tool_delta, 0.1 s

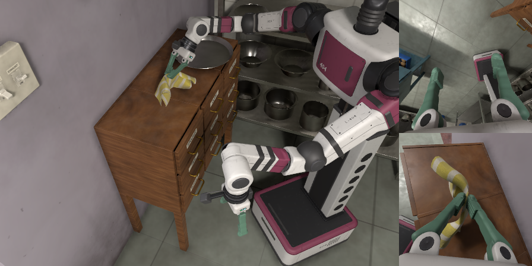R -141 807 1050, -57 70 -43, -62 -4 78, 2. L 75 882 474, 0 100 0, -38 0 92, 100. Camera 1818, -2 74 67, 100 3 0

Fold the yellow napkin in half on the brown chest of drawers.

R501500499500500500498 L500500500
